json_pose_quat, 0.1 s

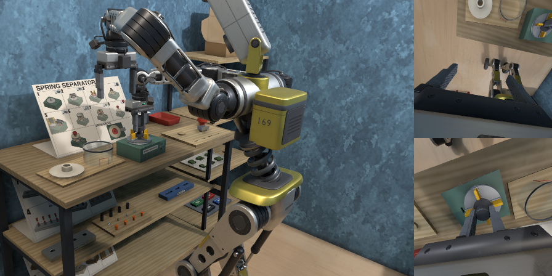R 498 75 119, 0 0 -100, 3 100 0, 29. L 321 326 332, 0 0 -100, 0 -100 0, 110. Base. Camera -536 1004 573, 56 -76 -33, -79 -61 8
{"right": {"position": [0.498, 0.075, 0.119], "rotation": [0.001, 0.015, 1.000, 0.001], "gripper": 0.029}, "left": {"position": [0.321, 0.326, 0.332], "rotation": [0.000, 1.000, 0.000, 0.000], "gripper": 0.110}, "base": [0.000, 0.000, 0.000]}

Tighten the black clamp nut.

{"right": {"position": [0.497, 0.076, 0.118], "rotation": [0.001, 0.222, 0.975, 0.001], "gripper": 0.025}}
